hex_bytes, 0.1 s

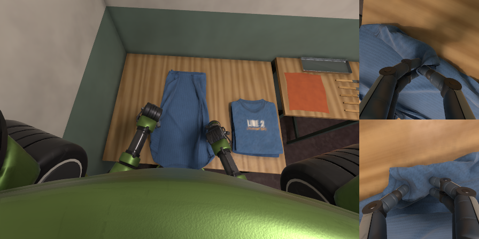R 182 948 254, 0 100 0, -22 0 -98, 36, tips 0 -27 146, 12 26 147, -12 26 147. L -133 884 299, 2 98 -18, -26 18 95, 0, tips 0 7 146, 12 -4 146, -12 -4 148. Base. Camera 977, 0 94 35, 100 0 0

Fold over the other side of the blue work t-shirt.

800800800800800800CF880084A7E08007C57ED8007C47ED800800800800800800FFF800800800800800800800800800800800800
